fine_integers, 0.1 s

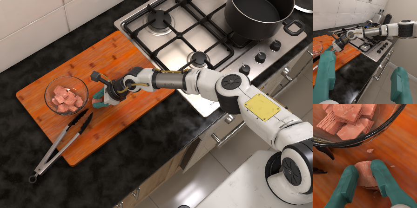R 632 -24 35, 41 50 -76, 78 -63 0, 16. L 309 279 349, 46 -89 -7, -88 -46 9, 72. Camera 152 255 1138, 28 -35 -89, -65 -75 9
63242,-2444,3476,-24391,-11656,-8941,1644,30913,27912,34905,16344,-9010,14441,7200

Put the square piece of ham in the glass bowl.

63132,-2520,4906,-24433,-11609,-8943,1581,30910,27911,34908,16345,-9023,14447,7200
